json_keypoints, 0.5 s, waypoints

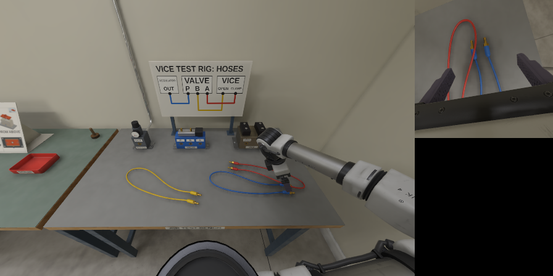R 596 -320 123, -4 -50 -87, -100 9 0, 110. Base. Head 0 40. Camera 255 0 621, 76 0 -64, 0 -100 0
{"arm": {"points": [601.6, -260.7, 227.3, 661.0, -326.0, 123.2, 531.5, -314.5, 123.2]}, "base": [0.0, 0.0, 0.000], "head": [-0.001, 0.700]}

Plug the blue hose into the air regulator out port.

{"arm": {"points": [599.5, -281.9, 194.1, 638.3, -345.8, 90.1, 548.8, -336.9, 90.1]}}
